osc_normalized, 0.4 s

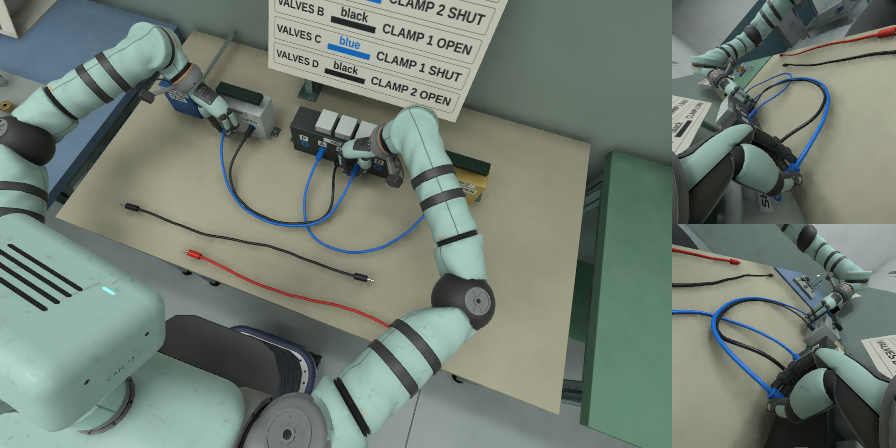R 610 -156 45, -1 0 -100, 7 100 0, 9, tips 12 26 105, 19 47 105, 5 48 105. L 615 160 46, -1 0 -100, 9 100 0, 9, tips 15 -28 105, 21 -50 106, 6 -49 106. Base. Camera 240 -246 687, 35 12 -93, 33 -94 0

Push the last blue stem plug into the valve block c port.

[0.000, 0.001, 0.000, 0.000, 0.000, 0.000, 1.00, 0.000, 0.000, 0.000, 0.000, 0.000, 0.000, 0.000, 0.000, 0.000, -0.161, 0.007, 0.001, 0.000, 0.000, 0.000, 1.00, 0.002, -0.005, -0.003, 0.000, 0.000, 0.000, 0.000, 0.000, 0.000, 0.000, 0.000, 0.000]
